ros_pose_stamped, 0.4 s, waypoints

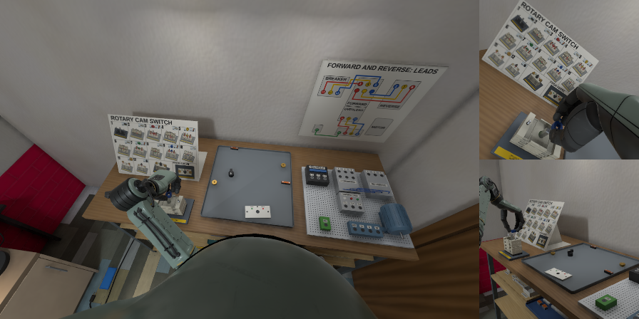R 405 374 136, 0 0 -100, 100 2 0, 19, tips 20 37 148, 28 74 149, 5 76 150, -16 71 146. Base. Camera 103 16 833, 60 13 -79, 21 -98 0
pose: {position: {x: 0.4053, y: 0.3737, z: 0.1357}, orientation: {x: 0.699, y: 0.715, z: 0.001, w: 0.000}}
gripper: {position: 0.0186}
thumb: {thumb_x: 0.0202, thumb_y: 0.0372, thumb_z: 0.1483}
index: {index_x: 0.0276, index_y: 0.0735, index_z: 0.1493}
middle: {middle_x: 0.0049, middle_y: 0.0763, middle_z: 0.1498}
ring: {ring_x: -0.0160, ring_y: 0.0705, ring_z: 0.1455}
base: {forward: 0.0000, left: 0.0000, turn_left: 0.000}

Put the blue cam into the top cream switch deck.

pose: {position: {x: 0.3989, y: 0.3847, z: 0.1277}, orientation: {x: 0.699, y: 0.716, z: 0.001, w: -0.001}}
gripper: {position: 0.0040}
thumb: {thumb_x: 0.0203, thumb_y: 0.0440, thumb_z: 0.1462}
index: {index_x: 0.0273, index_y: 0.0709, index_z: 0.1486}
middle: {middle_x: 0.0054, middle_y: 0.0720, middle_z: 0.1484}
base: {forward: 0.0003, left: 0.0000, turn_left: 0.000}
